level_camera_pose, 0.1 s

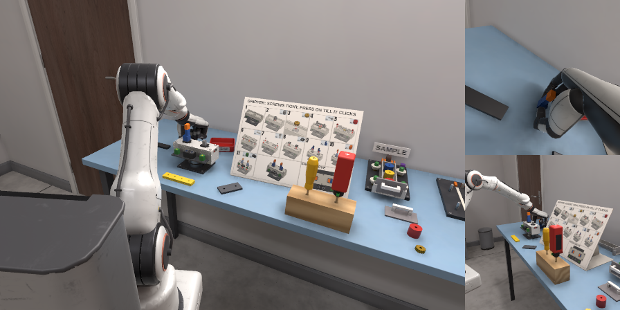R -178 565 1178, -2 100 9, 46 -7 88, 7, tips 24 46 154, 26 83 157, 9 64 89, -14 61 79, -31 60 72. Base. Camera 1391, 1 46 89, 100 -2 0
R456641545498600509546493588007t500500500i500500500m500500500r500500500l500500500 B500500500

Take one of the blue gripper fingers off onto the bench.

R456644545498600509546493588000t501511496i502490495l501500500
